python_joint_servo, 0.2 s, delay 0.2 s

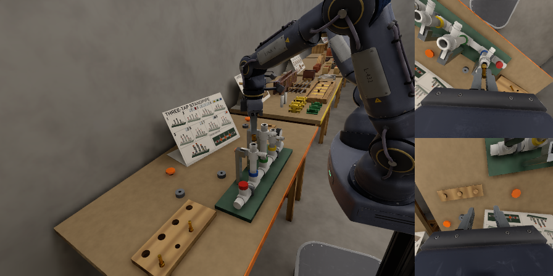R joints 9 33 -6 79 -18 64 7, 522 -361 242, -1 0 -100, 23 97 0, 44. L joints -26 30 -1 96 -20 64 55, 444 70 284, 0 0 -100, -34 94 0, 9. Torso joints 594. Base. Camera 281 785 628, 39 -80 -45, -91 -40 -9
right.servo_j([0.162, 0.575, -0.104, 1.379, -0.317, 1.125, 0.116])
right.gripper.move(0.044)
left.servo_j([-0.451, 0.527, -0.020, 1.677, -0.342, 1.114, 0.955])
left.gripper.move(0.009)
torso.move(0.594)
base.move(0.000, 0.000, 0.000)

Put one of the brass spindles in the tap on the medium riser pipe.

left.servo_j([-0.446, 0.534, -0.023, 1.687, -0.345, 1.095, 0.954])
left.gripper.move(0.000)
